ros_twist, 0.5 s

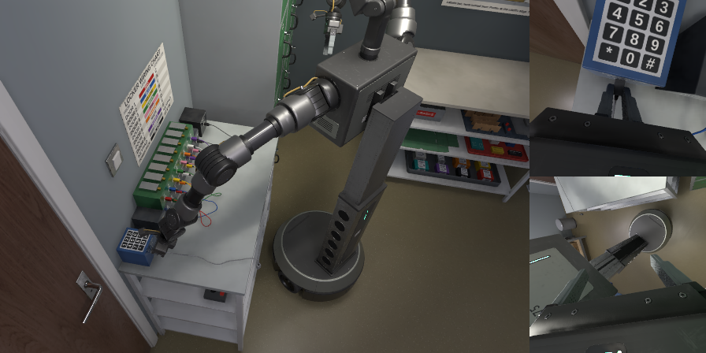R 317 -140 480, -34 43 -83, 59 -59 -55, 110. L 231 848 59, 33 26 -91, 62 -79 0, 16. Base. Camera -507 1050 1348, 44 -46 -77, -68 -73 5

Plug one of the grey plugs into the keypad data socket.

right_twist: {linear: {x: 0.000, y: 0.001, z: 0.000}, angular: {x: 0.00, y: 0.00, z: 0.00}}
right_gripper: {position: 0.110}
left_twist: {linear: {x: -0.001, y: 0.000, z: 0.000}, angular: {x: -0.01, y: 0.01, z: 0.00}}
left_gripper: {position: 0.029}
cmd_vel: {linear: {x: 0.000, y: 0.000}, angular: {z: 0.000}}
